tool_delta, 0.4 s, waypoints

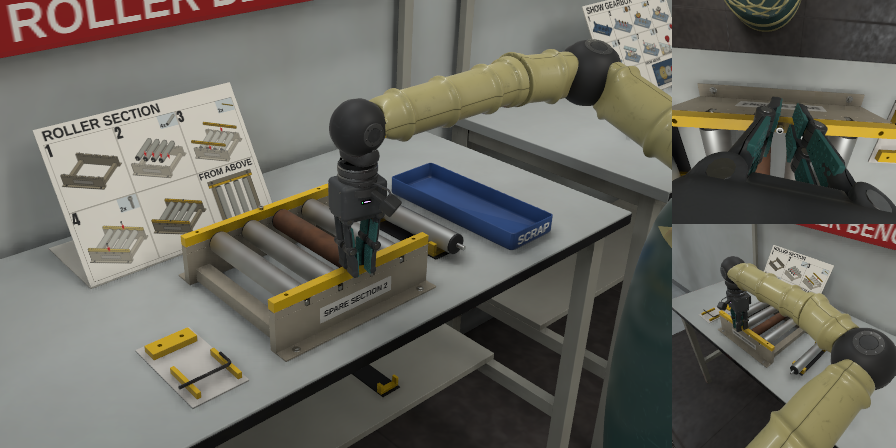R 32 666 1125, 0 100 0, -89 0 -45, 18. Camera 783, 0 47 88, 100 1 0

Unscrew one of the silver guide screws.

R495510500499500599500
